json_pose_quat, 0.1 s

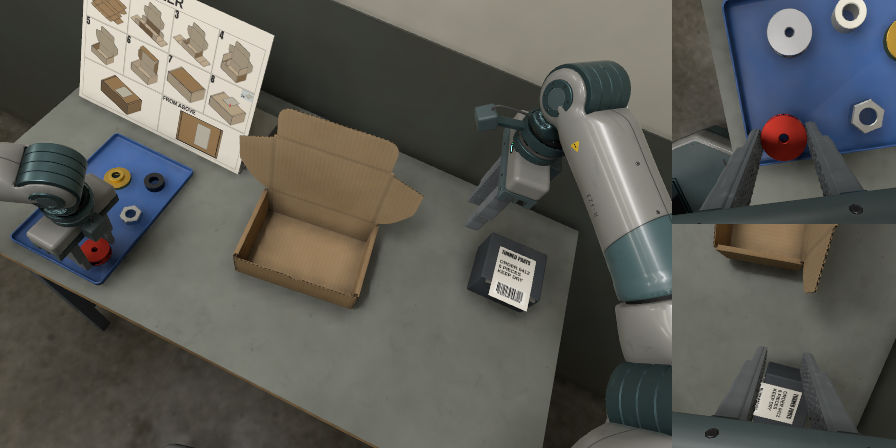R 693 -386 236, 0 5 -100, 100 -7 0, 39. L 540 243 39, 3 14 -99, 97 -24 0, 49. Camera 266 -156 806, 51 -2 -86, 20 -97 14
{"right": {"position": [0.693, -0.386, 0.236], "rotation": [0.018, -0.730, -0.683, -0.018], "gripper": 0.039}, "left": {"position": [0.540, 0.243, 0.039], "rotation": [0.045, -0.787, -0.613, -0.054], "gripper": 0.049}}

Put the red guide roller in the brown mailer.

{"left": {"position": [0.546, 0.212, 0.082], "rotation": [0.042, -0.828, -0.557, -0.057], "gripper": 0.040}}
